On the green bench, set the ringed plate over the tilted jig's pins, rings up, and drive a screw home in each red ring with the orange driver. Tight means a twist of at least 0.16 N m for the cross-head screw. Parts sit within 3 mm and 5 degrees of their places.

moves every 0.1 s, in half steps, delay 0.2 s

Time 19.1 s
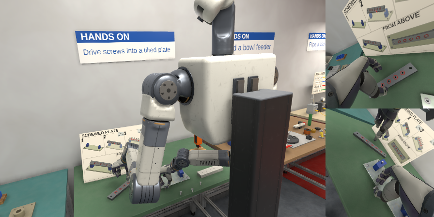C515 R489666470496600502419495559020t515529625i523565625m506565625r490540566l479539560e591606437 L430655479500600500584500445054t515488624i524419625m506419625r490460566l478461560e474603385

hold
hold
Rt500506500i500496500m500495500
hold
R502498500t500506500i500496500m500495500
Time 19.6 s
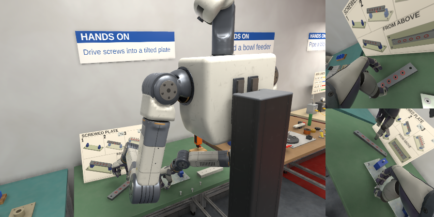C515 R489667470496600502419495559020t515529625i523565625m506565625r490540566l479539560e590606437 L430655479500600500584500445054t515488624i524419625m506419625r490460566l478461560e474603385

Rt500504500i500496500m500495500
Ri500496500
Ri500496500
Rt500504499i500499500m500498499r500500499l500500499
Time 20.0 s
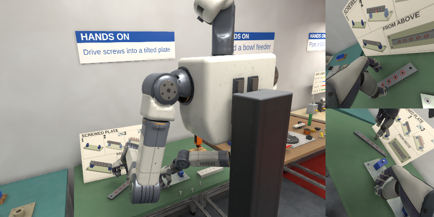C515 R489667470496600502419495559009t515536625i523560625m506559626r490540566l479539560e591606437 L430655479500600500584500445054t515488624i524419625m506419625r490460566l478461560e474603385

Rr500501498l500500498
hold
Ri500498499r500501498l500501498
Rr500500498
